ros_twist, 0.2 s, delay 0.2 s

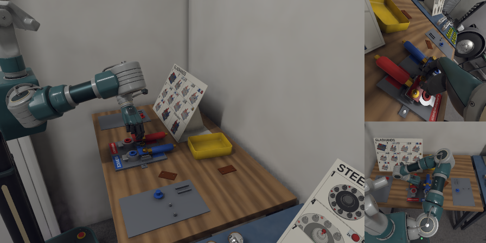R 437 -142 942, 0 -1 -100, -5 -100 1, 11, tips 16 34 123, 25 61 125, 6 59 124, -10 43 56, -22 42 51. Base. Camera 51 -1087 1530, 49 74 -46, 83 -56 -1

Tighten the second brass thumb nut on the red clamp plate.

twist: {linear: {x: 0.005, y: -0.005, z: 0.010}, angular: {x: -0.01, y: -0.05, z: -0.30}}
gripper: {position: 0.000}
thumb: {thumb_x: -0.001, thumb_y: 0.018, thumb_z: -0.008}
index: {index_x: -0.002, index_y: -0.016, index_z: -0.008}
middle: {middle_x: -0.002, middle_y: -0.005, middle_z: -0.001}
ring: {ring_x: 0.000, ring_y: 0.000, ring_z: 0.000}
little: {little_x: 0.000, little_y: 0.000, little_z: 0.000}
cmd_vel: {linear: {x: 0.000, y: 0.000}, angular: {z: 0.00}}
